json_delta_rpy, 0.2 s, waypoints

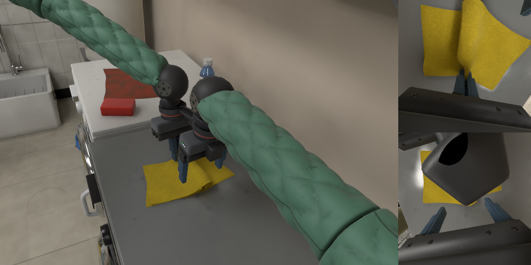R 655 281 74, -1 14 -99, 99 11 0, 90. L 641 403 30, 2 -14 -99, -99 -11 0, 4. Camera 409 -194 560, 37 73 -58, 90 -43 3

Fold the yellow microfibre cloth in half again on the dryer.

{"right": {"position": {"x": -3.3, "y": 3.7, "z": -9.6}, "rotation": {"roll": -0.1, "pitch": 0.1, "yaw": -1.5}, "grip": 0.93}, "left": {"position": {"x": 0.2, "y": -0.6, "z": 0.1}, "rotation": {"roll": 0.0, "pitch": 0.0, "yaw": -0.1}, "grip": 0.00}}
